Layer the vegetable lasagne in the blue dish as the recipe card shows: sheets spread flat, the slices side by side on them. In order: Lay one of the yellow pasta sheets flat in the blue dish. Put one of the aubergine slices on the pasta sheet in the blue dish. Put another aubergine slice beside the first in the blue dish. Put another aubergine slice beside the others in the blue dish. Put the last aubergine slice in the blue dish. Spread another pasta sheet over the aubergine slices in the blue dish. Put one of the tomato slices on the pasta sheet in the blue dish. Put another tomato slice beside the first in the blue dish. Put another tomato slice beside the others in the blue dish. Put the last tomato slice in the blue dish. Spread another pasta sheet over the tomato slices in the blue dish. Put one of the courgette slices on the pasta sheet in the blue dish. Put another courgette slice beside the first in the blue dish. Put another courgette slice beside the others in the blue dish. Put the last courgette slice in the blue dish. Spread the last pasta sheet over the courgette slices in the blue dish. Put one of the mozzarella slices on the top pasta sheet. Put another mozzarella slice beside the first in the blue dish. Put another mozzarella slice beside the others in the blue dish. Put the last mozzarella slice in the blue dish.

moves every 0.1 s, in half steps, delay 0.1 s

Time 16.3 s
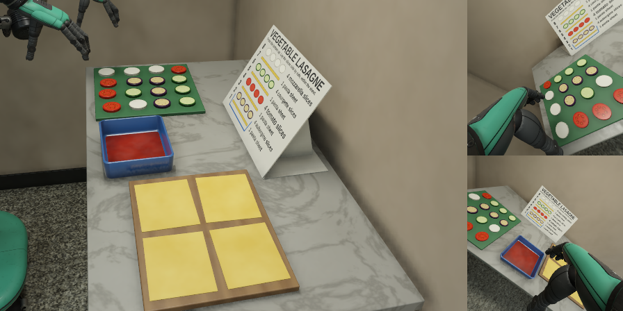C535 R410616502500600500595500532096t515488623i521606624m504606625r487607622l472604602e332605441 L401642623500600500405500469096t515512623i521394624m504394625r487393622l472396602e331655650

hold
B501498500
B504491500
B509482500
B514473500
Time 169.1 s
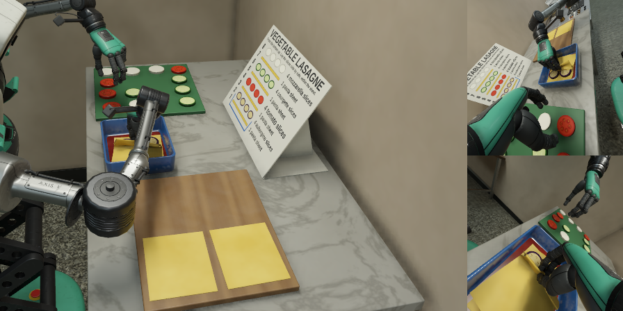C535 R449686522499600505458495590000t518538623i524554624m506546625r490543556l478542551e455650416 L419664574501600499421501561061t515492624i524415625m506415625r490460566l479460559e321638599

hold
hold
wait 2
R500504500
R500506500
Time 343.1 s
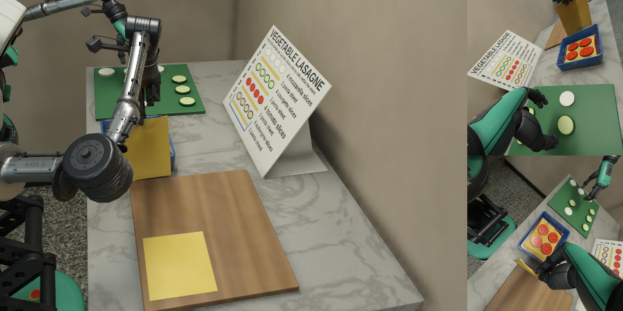C535 R458647487511591459475542587000t515542625i525548625m507550626r490543556l478541551e453626410 L432665600501600500418501558063t515492624i523414625m506414625r490460566l479461559e334638602

hold
hold
hold
hold
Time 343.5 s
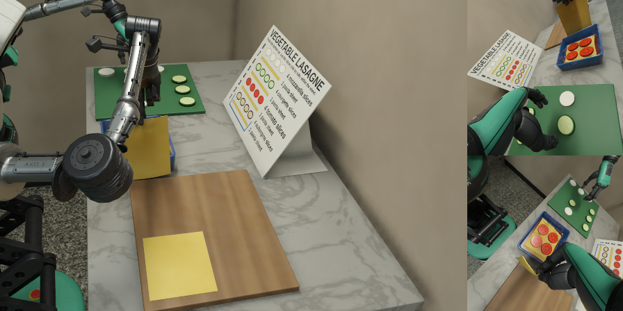C535 R458647487511591459475542587000t515542625i525548625m507550626r490543556l478541551e453626410 L432665600501600500418501558063t515492624i523414625m506414625r490460566l479461559e334638602

hold
hold
hold
hold
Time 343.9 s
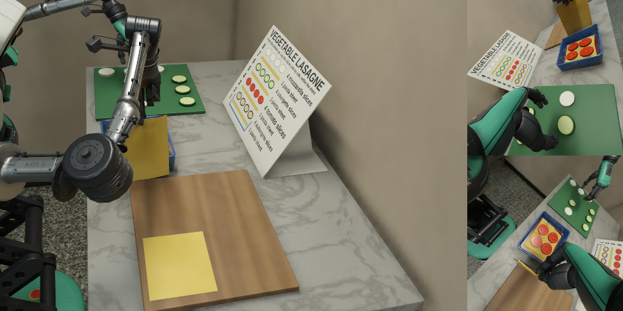C535 R458647487511591459475542587000t515542625i525548625m507550626r490543556l478541551e453626410 L432665600501600500418501558063t515492624i523414625m506414625r490460566l479461559e334638602

hold
hold
hold
hold
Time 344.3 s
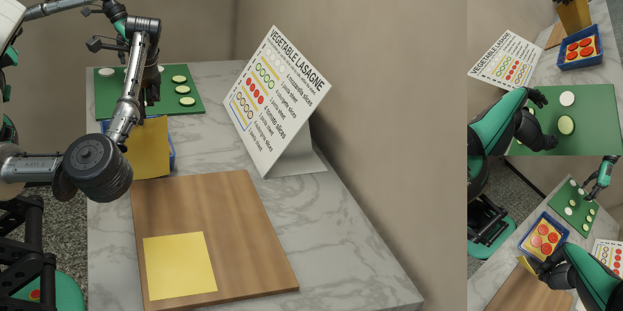C535 R458647487511591459475542587000t515542625i525548625m507550626r490543556l478541551e453626410 L432665600501600500418501558063t515492624i523414625m506414625r490460566l479461559e334638602

hold
hold
hold
hold
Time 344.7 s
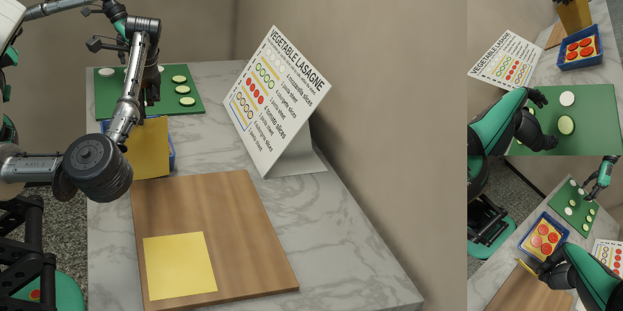C535 R458647487511591459475542587000t515542625i525548625m507550626r490543556l478541551e453626410 L432665600501600500418501558063t515492624i523414625m506414625r490460566l479461559e334638602

hold
hold
hold
hold
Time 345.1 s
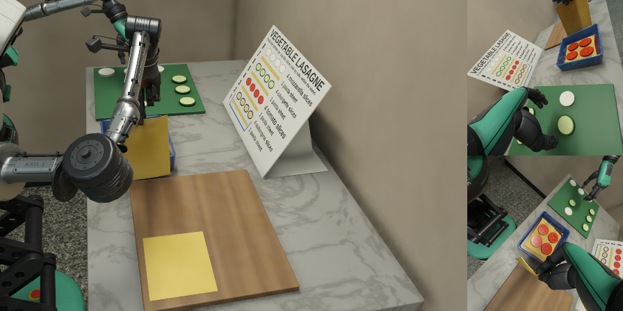C535 R458647487511591459475542587000t515542625i525548625m507550626r490543556l478541551e453626410 L432665600501600500418501558063t515492624i523414625m506414625r490460566l479461559e334638602

hold
hold
hold
hold
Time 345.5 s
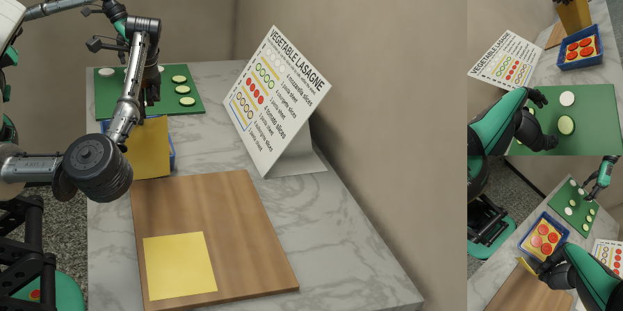C535 R458647487511591459475542587000t515542625i525548625m507550626r490543556l478541551e453626410 L432665600501600500418501558063t515492624i523414625m506414625r490460566l479461559e334638602

hold
hold
hold
hold
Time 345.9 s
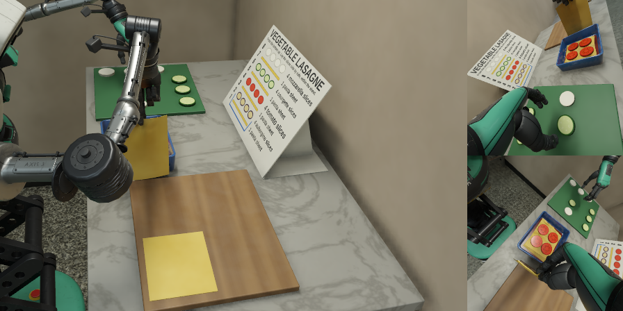C535 R458647487511591459475542587000t515542625i525548625m507550626r490543556l478541551e453626410 L432665600501600500418501558063t515492624i523414625m506414625r490460566l479461559e334638602

hold
hold
hold
R500504503
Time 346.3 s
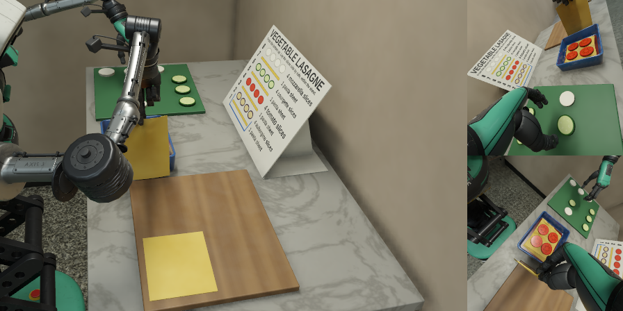C535 R458647487511591459475542587000t515542625i525548625m507550626r490543556l478541551e453626410 L432665600501600500418501558063t515492624i523414625m506414625r490460566l479461559e334638602

R500508506
R496516511499498498500
R496520517
R493524525
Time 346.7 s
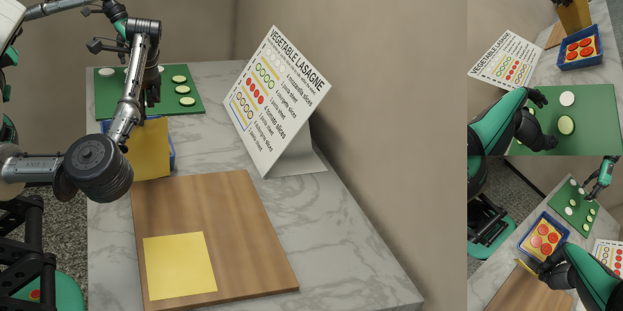C535 R457649488512590459474543587000t515542625i525548625m507550626r490543556l478541551e454627412 L432665600501600500418501558063t515492624i523414625m506414625r490460566l479461559e334638602

R492526531499500498500
R491526535496500498500
R489526536496500498500
R488524537496500498500
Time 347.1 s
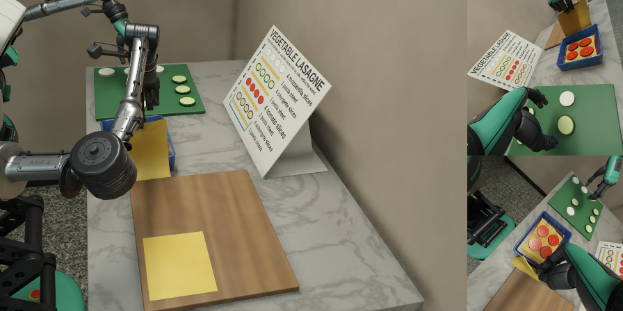C535 R456654493513590458475544586000t515542625i525548625m507550626r490543556l478541551e455628416 L432665600501600500418501558063t515492624i523414625m506414625r490460566l479461559e334638602

R488524537496500498500
R488522537496500498500
R488522537496498498500
R489520536496498498500
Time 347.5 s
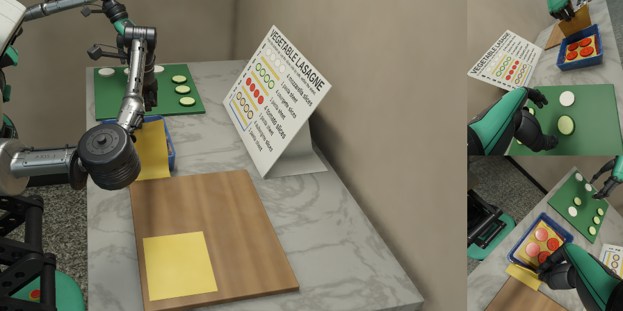C535 R453659502514588454475548584000t515542625i525548625m507550626r490543556l478541551e455629426 L432665600501600500418501558063t515492624i523414625m506414625r490460566l479461559e334638602

R488518537496500498500
R489520536496500498500e496494538
R489522536496500498500
R489518536496500498500
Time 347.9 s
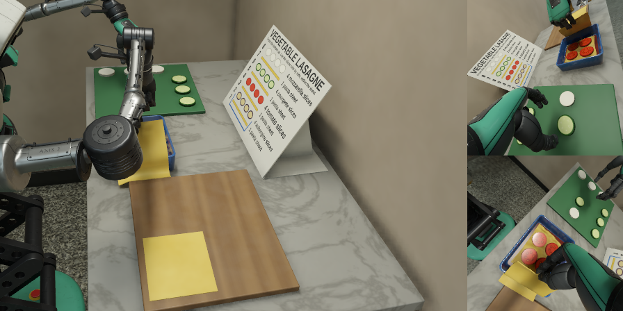C535 R451663508514586452475550583000t515542625i525548625m507550626r490543556l478541551e455629432 L432665600501600500418501558063t515492624i523414625m506414625r490460566l479461559e334638602

R488520537496500498500
R489518539
R489520539499500498500
R487520540497500500500
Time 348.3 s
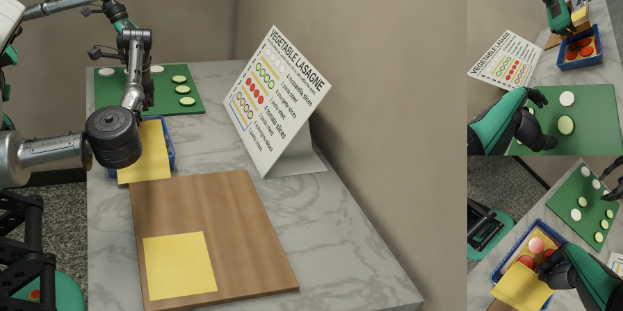C535 R449667516515585449476553581000t515542625i525548625m507550626r490543556l478541551e454629440 L432665600501600500418501558063t515492624i523414625m506414625r490460566l479461559e334638602

R485520540496500498500
R486520539
R488522537
R488524535
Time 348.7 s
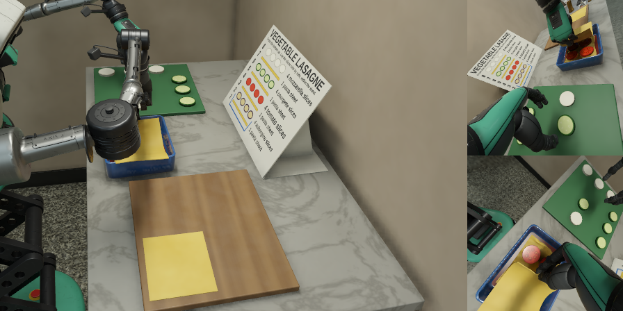C535 R447671524516583447476555580000t515542625i525548625m507550626r490543556l478541551e452630449 L432665600501600500418501558063t515492624i523414625m506414625r490460566l479461559e334638602

R489522533
R489518530
R491514526503500500500e492500521
R493512519e493494514
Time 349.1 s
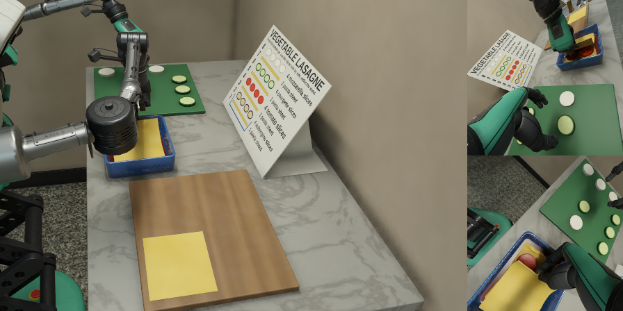C535 R445676531516583447476555580000t515542625i525548625m507550626r490543556l478541551e449632455 L432665600501600500418501558063t515492624i523414625m506414625r490460566l479461559e334638602

R498508513e497490508
R498502507e498492504
hold
hold
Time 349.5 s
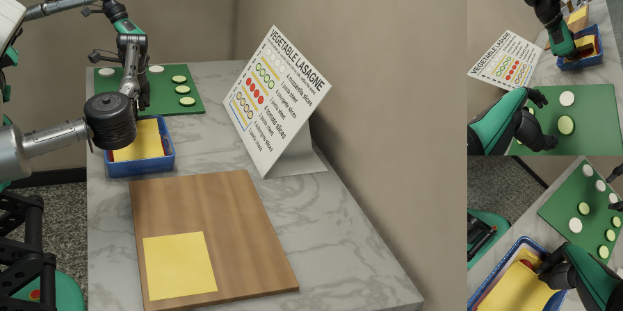C535 R444678534516584448476554580000t515542625i525548625m507550626r490543556l478541551e448631457 L432665600501600500418501558063t515492624i523414625m506414625r490460566l479461559e334639602

hold
hold
hold
hold
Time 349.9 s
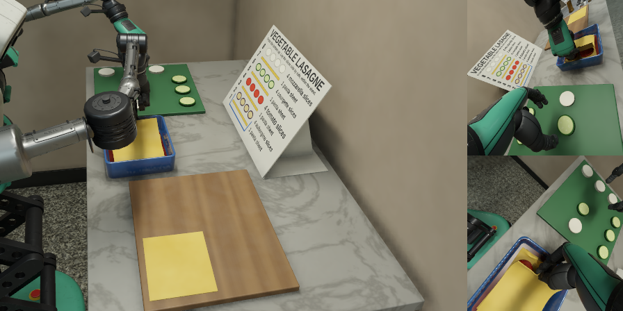C535 R444677534516584448476554581000t515542625i525548625m507550626r490543556l478541551e448631457 L432665600501600500418501558063t515492624i523414625m506414625r490460566l479461559e334639602

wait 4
R498500504
R497500505
R497498505
hold
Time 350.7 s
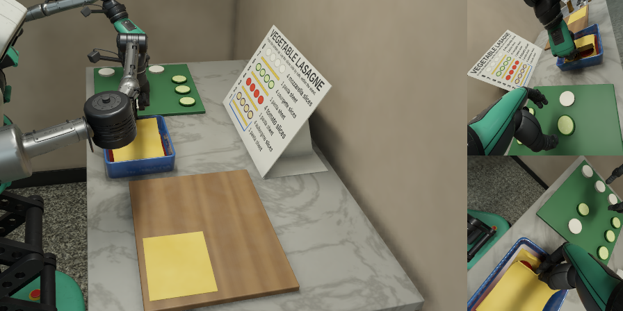C535 R443678535516584448476554581000t515542625i525548625m507550626r490543556l478541551e448631458 L432665600501600500418501558063t515492624i523414625m506414625r490460566l479461559e334639602

R500498500
hold
hold
Rt502523490i497496498m499490494
Rt498492499i500505501m499506500
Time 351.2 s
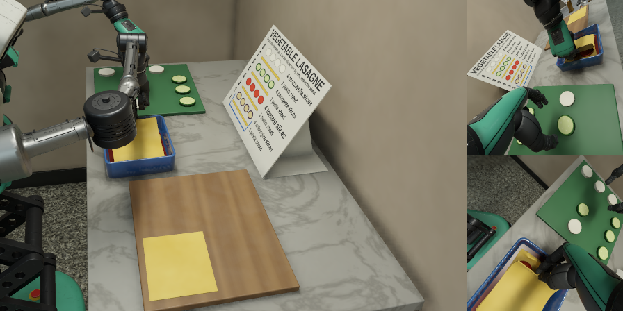C535 R443677535516584448476554581000t515542625i525548625m507550626r490543556l478541551e448631458 L432665600501600500418501558063t515492624i523414625m506414625r490460566l479461559e334639602

Rt498491500i500506501m499506500
Rt497489500i500506501m499506500
Rt497485501i499506501m498503499
Rt497485500i499505501
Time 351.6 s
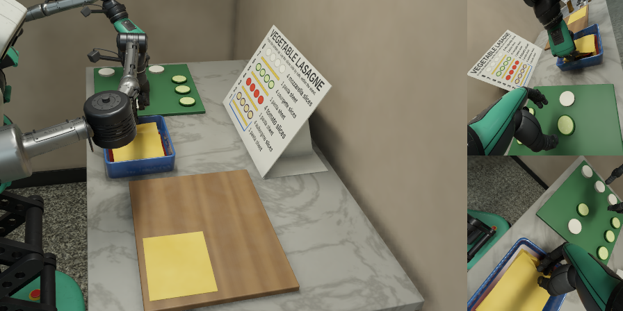C535 R443677535516584448476554581008t513533624i525555626m507556626r490543556l478541551e448631458 L432665600501600500418501558063t515492624i523414625m506414625r490460566l479461559e334639602

Rt498485500i498503500
Rt499491499i498501499m499500500
Rt499496499i497499499
Ri498498499
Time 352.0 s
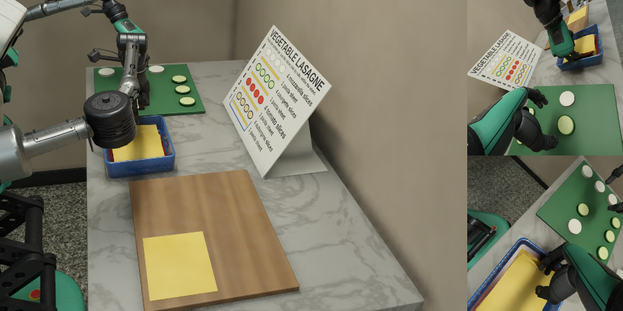C535 R443677535516584448476554581026t511517624i523558626m504557625r490543556l478541551e448631458 L432665600501600500418501558063t515492624i523414625m506414625r490460566l479461559e334639602

hold
hold
hold
R498498501
